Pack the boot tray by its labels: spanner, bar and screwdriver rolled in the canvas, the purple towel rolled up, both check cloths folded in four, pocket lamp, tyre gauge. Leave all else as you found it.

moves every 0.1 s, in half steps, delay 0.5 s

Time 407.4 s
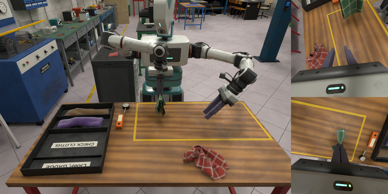C533 R517638465499600497400499498004e448566497 L573647433443582502516509598040e642601500

R424490462489470507500
R420490461489470507500
R419490458489470509500
R421490459489468509500e453512533
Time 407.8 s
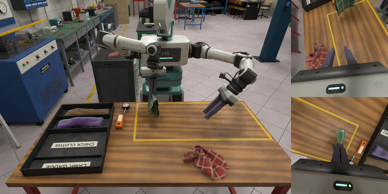C533 R505636459496599490403494478004e440566500 L573647433443582502516509598040e642601500

R422492461489468509500
R424494464489470509500
R423498466488472511500
R419500464487472515500
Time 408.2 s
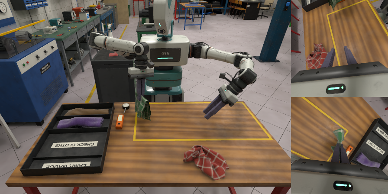C533 R488634450494598480411486457004e429569506 L573647433443582502516509598040e642601500

R415500463487472519500
R411502462487470519500
R406504458485470518500e466522537
R403506457485470518500e468522538
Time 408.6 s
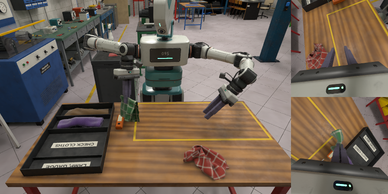C533 R473632443494596472422478441004e419572513 L573647433443582502516509598040e642601500

R404504459485470518500e470526534
R405504462487472519500e473528531
R411504464488474517500e478526528
R416506468489474515500e480524527
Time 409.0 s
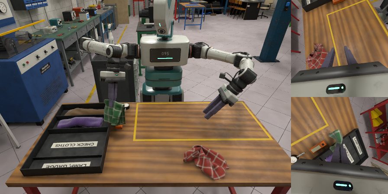C533 R452632434491591460443462427004e411578519 L573647433443582502516509598040e642601500

R418508473489478515500e483522526
R423506478490482511500e486520523
R432508482489484507500e487518519
R438508483489488503500
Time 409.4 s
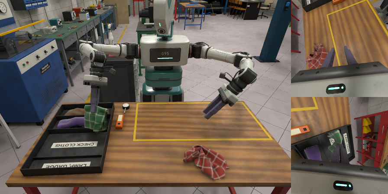C533 R431634425489585449466448421004e405583527 L573647433443582502516509598040e642601500

R440510484489490503500 L500500500
R440514484491490501500
R442514483491492501500
R444514485491492501500
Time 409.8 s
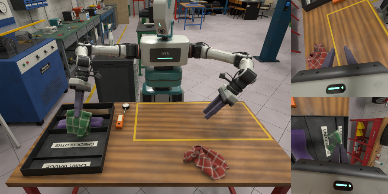C533 R413636419490580440485440422004e401588532 L573647433443582502516509598040e642601500

R447514489491492501500
R450514492492494499500
R456512492494494500500
R463510492493494502500
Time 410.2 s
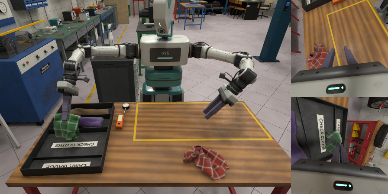C533 R399638415495575434493434425004e399592534 L573647433443582502516509598040e642601500

R473510493493494502500
R479508495496494501500
hold
R498502499
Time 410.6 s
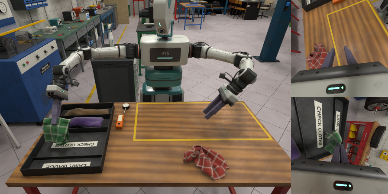C533 R387641413499571429497429429004e399595534 L573647433443582502516509598040e642601500

R501500498497500501500
hold
R500500500500500500500
hold
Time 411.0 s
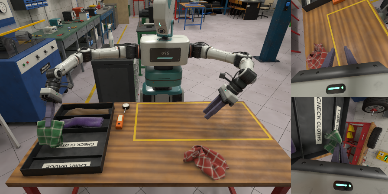C533 R381643411501568427500426432004e399597533 L573647433443582502516509598040e642601500

hold
hold
hold
hold
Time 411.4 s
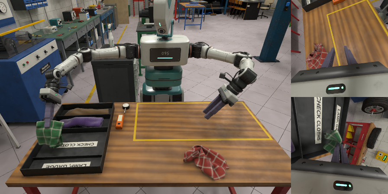C533 R380644411502567426501426433004e399597533 L573647433443582502516509598040e642601500

hold
hold
hold
hold
